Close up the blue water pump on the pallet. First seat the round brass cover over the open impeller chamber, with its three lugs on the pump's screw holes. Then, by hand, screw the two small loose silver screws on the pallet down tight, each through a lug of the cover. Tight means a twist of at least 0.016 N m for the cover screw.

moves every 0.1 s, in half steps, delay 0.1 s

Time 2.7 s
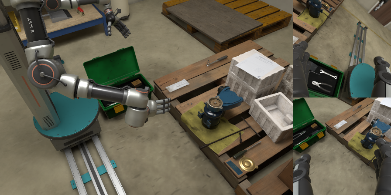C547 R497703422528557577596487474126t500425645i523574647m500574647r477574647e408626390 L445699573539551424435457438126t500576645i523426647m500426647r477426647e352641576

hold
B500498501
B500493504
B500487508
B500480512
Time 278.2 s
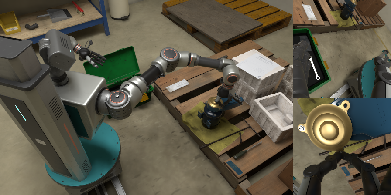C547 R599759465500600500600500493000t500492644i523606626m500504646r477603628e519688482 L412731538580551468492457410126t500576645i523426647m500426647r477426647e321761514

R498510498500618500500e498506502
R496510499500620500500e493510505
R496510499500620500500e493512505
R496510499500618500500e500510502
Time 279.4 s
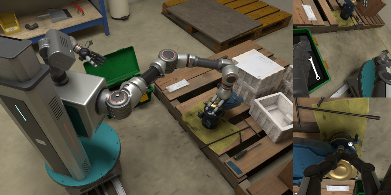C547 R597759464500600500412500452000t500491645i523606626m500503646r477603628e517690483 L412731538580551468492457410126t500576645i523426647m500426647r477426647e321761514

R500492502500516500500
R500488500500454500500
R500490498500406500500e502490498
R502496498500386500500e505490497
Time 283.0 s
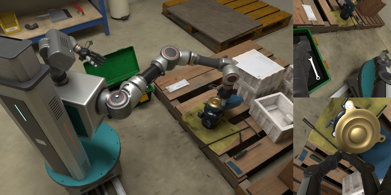C547 R598759465500600500540500592000t500492644i523606626m500504646r477603628e519684482 L412731538580551468492457410126t500576645i523426647m500426647r477426647e321761513

R500510498502620500500e500508500
R500510498502618500500e500508500
R500510498500618500500e502512500
R498510498500620502500e498514502
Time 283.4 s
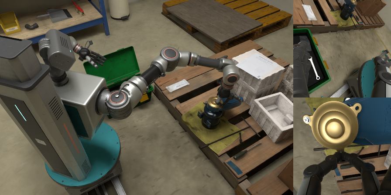C547 R599759465500600500596500527000t500492644i523606626m500504646r477603628e519686482 L412731538580551468492457410126t500576645i523426647m500426647r477426647e321762514

R498510498500620500500e495512503
R498510498500618500500e495510503
R496510499502618500500e495508503
R496510499502620500500e495508503
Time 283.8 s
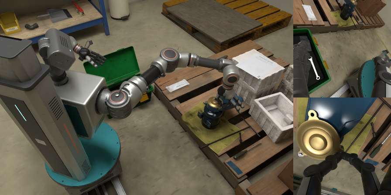C547 R599759464500600500581500441000t500492644i523606626m500504646r477603628e519688482 L412731538580551468492457410126t500576645i523426647m500426647r477426647e321761513

R496510499500620502500e498510502
R496510501500618502500e498508502
R496510501500618500500e493508505
R496510501500620500500e493510505
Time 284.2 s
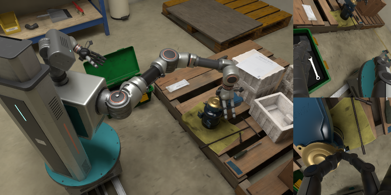C547 R598759464501600500493500400000t500492644i523606626m500504646r477603628e518689483 L412731538580551468492457410126t500576645i523426647m500426647r477426647e321761514

R495510503500620502500e498508502
R497510504500618502500e498508502
R497510504500618502500e497510504
R497508504500612500500e497510504
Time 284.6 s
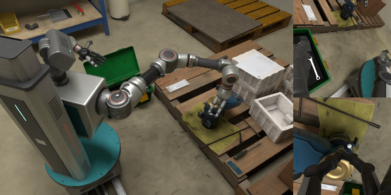C547 R597759464500600500425500434000t500492644i523606626m500504646r477603628e517689483 L412731538580551468492457410126t500576645i523426647m500426647r477426647e321761514

R497500504500570500500
R500490502502516502500
R500488500502454502500
R500492498500406500500e502490498
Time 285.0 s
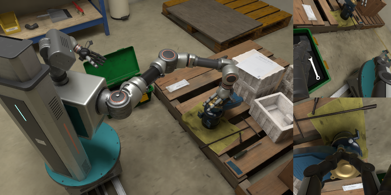C547 R597758465500600500407500464000t500491645i523606626m500503646r477603628e517690483 L412731538580551468492457410126t500576645i523426647m500426647r477426647e321761513

R502496498500386500500e505490497
R502496498500382500500
R502496498500382500500
R502496500500382500500e502492498
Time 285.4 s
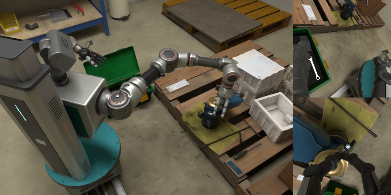C547 R598757464500600500466500406000t500491645i523606626m500503646r477603628e518688483 L412731538580551468492457410126t500576645i523426647m500426647r477426647e321762514

R502498500500382500500
R502500500500382500500e502492498
R504502501500382500500
R504500503502384500500e503490496
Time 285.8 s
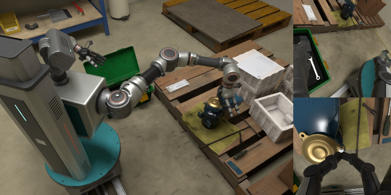C547 R598757464500600500553500415000t500491645i523606626m500503646r477603628e518687483 L412731538580551468492457410126t500576645i523426647m500426647r477426647e321761513

R502500502500384500500
R500500502500382500500e498490500
R500500502500382500500
R500500502500382500500
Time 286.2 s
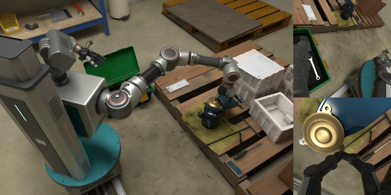C547 R598757465500600500600500499000t500491645i523606626m500503646r477603628e518685482 L412731538580551468492457410126t500576645i523426647m500426647r477426647e321761514

R499500504500382500500e498488500
R500500502500382500500
R498500502500382500500
R498502502500382500500e502490498
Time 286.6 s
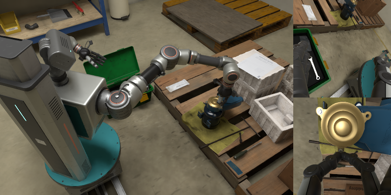C547 R598757465500600500571500570000t500491645i523606626m500503646r477603628e518683482 L412731538580551468492457410126t500576645i523426647m500426647r477426647e321761514

R498500502500382500500
R498498500500384500500
R496500499500384502500e498486498
R498500500500390500500
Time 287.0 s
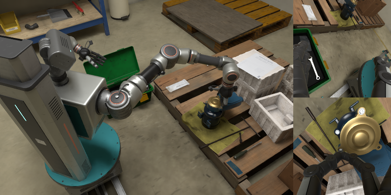C547 R597757465500600500479500598000t500491645i523606626m500503646r477603628e518680482 L412731538580551468492457410126t500576645i523426647m500426647r477426647e321761514

R500500500500432500500
R498500500498476500500
hold
R500500500
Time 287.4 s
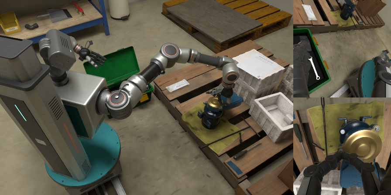C547 R597757465500600500450500587000t500491645i523606626m500503646r477603628e518680482 L412731538580551468492457410126t500576645i523426647m500426647r477426647e321761514

R500504500
R500516500
R500526500500508500500
R502520500500550500500e504512499
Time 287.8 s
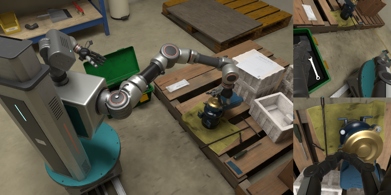C547 R597759465500600500453500588000t500492644i523606626m500504646r477603628e518682482 L412731538580551468492457410126t500576645i523426647m500426647r477426647e321761514

R502510502502594500500e500508500
R502510500502614500500e502512500
R502510500500620500500e504518501
R502510500500620502500e504516499
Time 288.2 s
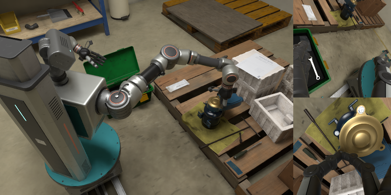C547 R598759465500600500518500598000t500492644i523606626m500504646r477603628e518682482 L412731538580551468492457410126t500576645i523426647m500426647r477426647e321761513

R502510500502620500500e502514500
R502510498502620500500e500510500
R500510498500618500500e502512500
R500510498500618500500e502512500
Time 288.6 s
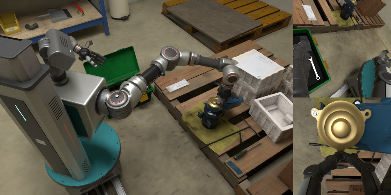C547 R599759465500600500593500537000t500492644i523606626m500504646r477603628e519685482 L412731538580551468492457410126t500576645i523426647m500426647r477426647e321762514

R498510498500620500500e500512502
R498510498500620500500e500514502
R498510498500618500500e495512503
R496510497500618500500e495510503
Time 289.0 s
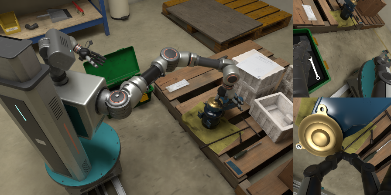C547 R599759464500600500587500451000t500492644i523606626m500504646r477603628e519687482 L412731538580551468492457410126t500576645i523426647m500426647r477426647e321761513

R496510497502620500500e498506502
R496510499502620500500e500512502
R496510499500620502500e495514503
R496510501500618502500e495510503
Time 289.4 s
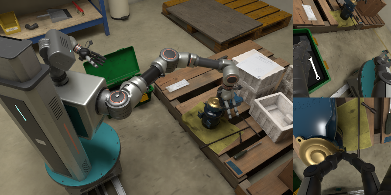C547 R598759464501600500526500404000t500492644i523606626m500504646r477603628e518688482 L412731538580551468492457410126t500576645i523426647m500426647r477426647e321761514

R494510501500618502500e495508503
R495510503500620502500e495510503
R495510503500620500500e493508505
R497510504500618500500e495506503
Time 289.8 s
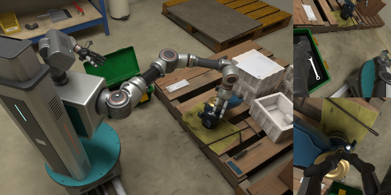C547 R597759464500600500441500419000t500492644i523606626m500504646r477603628e518689483 L412731538580551468492457410126t500576645i523426647m500426647r477426647e321761513

R497508504500610502500e500504500
R500500502500570502500e500504500
R500492500500516500500
R500490498500454500500
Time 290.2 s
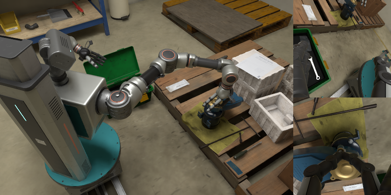C547 R597759465500600500405500470000t500492644i523606626m500504646r477603628e517690483 L412731538580551468492457410126t500576645i523426647m500426647r477426647e321761513

R500490498500406500500e502488498
R502494498500386500500e505486497
R502496498500382500500
R504496501500382500500
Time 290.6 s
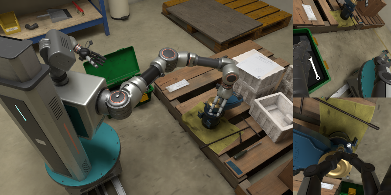C547 R597757464500600500446500416000t500492645i523606626m500504646r477603628e517688483 L412731538580551468492457410126t500576645i523426647m500426647r477426647e321762514

R504496501500382500500e505492497
R502498500500382500500
R502500500500382500500e505490497
R502502500500384500500
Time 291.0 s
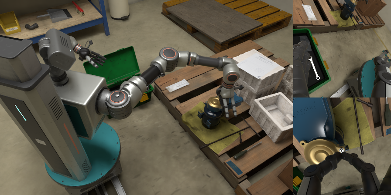C547 R598757464500600500532500405000t500492645i523606626m500504646r477603628e518687483 L412731538580551468492457410126t500576645i523426647m500426647r477426647e321761513

R502500500500384500500
R502500502500382500500e505492497
R502500502500382500500
R500498502500382500500e500486498
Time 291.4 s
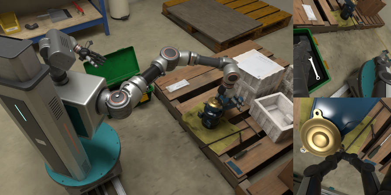C547 R598757465500600500594500466000t500492645i523606626m500504646r477603628e518685482 L412731538580551468492457410126t500576645i523426647m500426647r477426647e321761513

R499500504500382500500
R500500502500382500500
R498500502500382500500e500492500
R498500502500382500500
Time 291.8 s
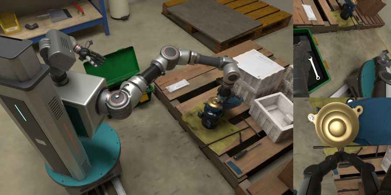C547 R598757465500600500585500552000t500492645i523606626m500504646r477603628e519683482 L412731538580551468492457410126t500576645i523426647m500426647r477426647e321762514

R498500502500382500500e500486498
R498502502500382500500
R498500502500384500500
R498500500500384500500e503486496
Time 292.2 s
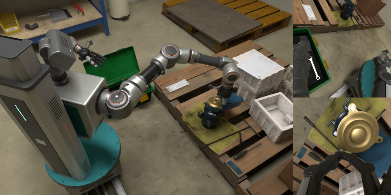C547 R598757465500600500501500600000t500492645i523606626m500504646r477603628e518680482 L412731538580551468492457410126t500576645i523426647m500426647r477426647e321761513

R498500500500390500500
R498498500500432500500
R500500500498476500500
hold
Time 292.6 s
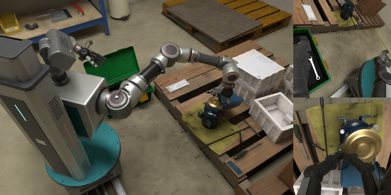C547 R597757465500600500451500587000t500492645i523606626m500504646r477603628e518678481 L412731538580551468492457410126t500576645i523426647m500426647r477426647e321761513

hold
R500516500
R500528498500510500500
R500522498500550500500e504510499
